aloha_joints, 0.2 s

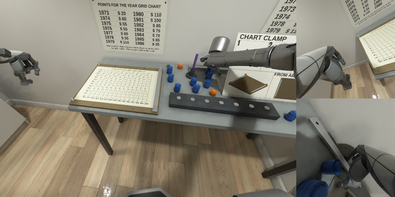R joints 79 63 -101 77 52 -59 58, 771 -525 796, -15 -44 -88, 97 -26 -3, 49, tips 11 6 134, 16 96 135, 7 47 80, -11 44 71. L joints 84 97 -86 126 68 -53 59, 600 402 943, 0 0 -100, -100 0 0, 21, tips 15 -25 122, 17 -77 124, 6 -47 80, -11 -44 71. Torso joints 578. Base. Camera 134 -9 1275, 67 -8 -74, -12 -99 0
[1.467, 1.687, -1.501, 2.195, 1.191, -0.928, 1.025, 0.20, 0.015, -0.025, 0.122, 0.017, -0.077, 0.124, 0.006, -0.047, 0.080, -0.011, -0.044, 0.071, 1.378, 1.102, -1.768, 1.352, 0.906, -1.025, 1.014, 0.48, 0.011, 0.006, 0.134, 0.016, 0.096, 0.135, 0.007, 0.047, 0.080, -0.011, 0.044, 0.071, 0.578, 0.000, 0.000, 0.000]

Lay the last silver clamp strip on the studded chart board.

[1.467, 1.687, -1.501, 2.194, 1.191, -0.928, 1.025, 0.20, 0.016, -0.025, 0.122, 0.017, -0.077, 0.124, 0.007, -0.047, 0.081, -0.010, -0.044, 0.071, 1.377, 1.100, -1.768, 1.350, 0.907, -1.024, 1.014, 0.32, 0.012, 0.022, 0.133, 0.017, 0.080, 0.135, 0.007, 0.047, 0.077, -0.011, 0.044, 0.069, 0.578, 0.000, 0.000, 0.000]
